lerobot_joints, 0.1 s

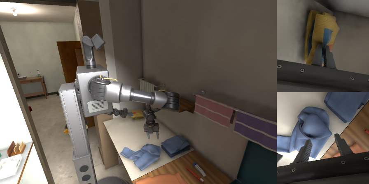R joints 78 24 -118 114 -61 -33 122, 418 -177 182, 17 1 -98, 80 -59 13, 60. L joints -8 9 35 69 -32 3 88, 462 487 60, 93 6 -37, 37 2 93, 6. Torso joints 933. Base. Camera 0 -971 874, 34 88 -33, 92 -38 -5
{"right_j1.pos": 77.6, "right_j2.pos": 24.3, "right_j3.pos": -118.4, "right_j4.pos": 113.8, "right_j5.pos": -61.3, "right_j6.pos": -33.3, "right_j7.pos": 121.8, "right_grip.pos": 54, "left_j1.pos": -7.9, "left_j2.pos": 8.9, "left_j3.pos": 34.5, "left_j4.pos": 68.8, "left_j5.pos": -32.0, "left_j6.pos": 3.3, "left_j7.pos": 88.1, "left_grip.pos": 6, "t1.pos": 932.9, "forward.pos": 0.0, "left.pos": 0.0, "turn_left.pos": 0.0}

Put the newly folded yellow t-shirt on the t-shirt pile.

{"right_j1.pos": 77.6, "right_j2.pos": 24.3, "right_j3.pos": -118.4, "right_j4.pos": 113.8, "right_j5.pos": -61.3, "right_j6.pos": -33.3, "right_j7.pos": 121.8, "right_grip.pos": 54, "left_j1.pos": -6.7, "left_j2.pos": 9.4, "left_j3.pos": 34.4, "left_j4.pos": 66.2, "left_j5.pos": -32.1, "left_j6.pos": 7.1, "left_j7.pos": 87.1, "left_grip.pos": 6, "t1.pos": 933.0, "forward.pos": 0.0, "left.pos": 0.0, "turn_left.pos": 0.0}
